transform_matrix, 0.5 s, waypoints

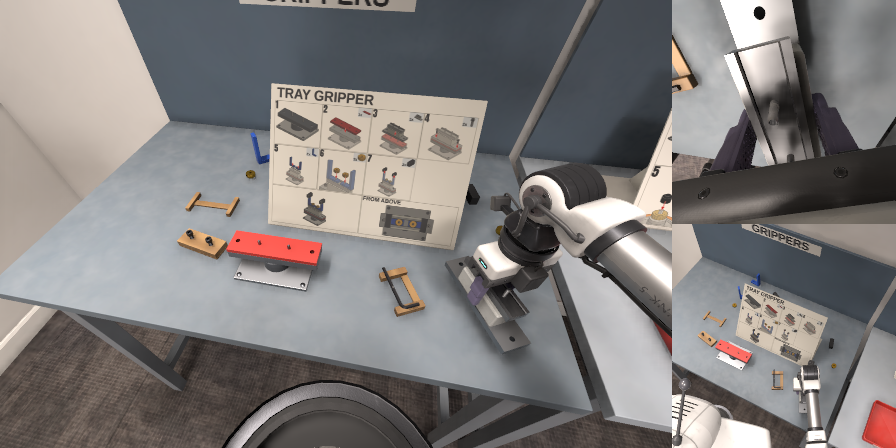R 497 -287 63, -1 0 -100, 20 -98 0, 50. Base. Camera 249 -6 527, 67 -5 -74, -7 -100 0
matrix: 0.979 0.201 -0.008 0.497 0.201 -0.980 -0.002 -0.287 -0.008 0.000 -1.000 0.063; gripper: 0.050
base: 0.000 0.000 0.000

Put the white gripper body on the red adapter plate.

matrix: 0.955 0.296 0.001 0.508 0.296 -0.955 -0.003 -0.256 0.001 0.003 -1.000 0.106; gripper: 0.040
